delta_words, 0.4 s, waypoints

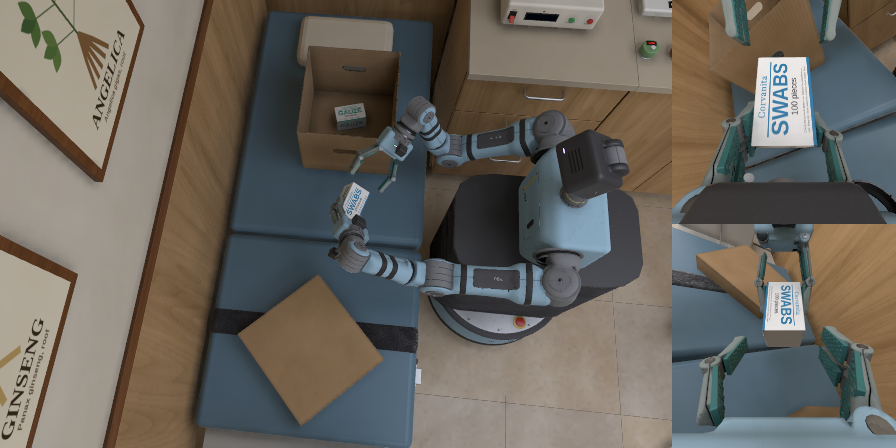R 59 1344 605, -60 52 -61, -79 -49 37, 90. L 2 1371 518, -6 66 75, 79 49 -36, 59. Camera 2211, -2 94 33, 100 2 0

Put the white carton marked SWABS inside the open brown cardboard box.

R left 31 down 29 near 25 tipaway 0 L near 1 tipaway 0 close 2
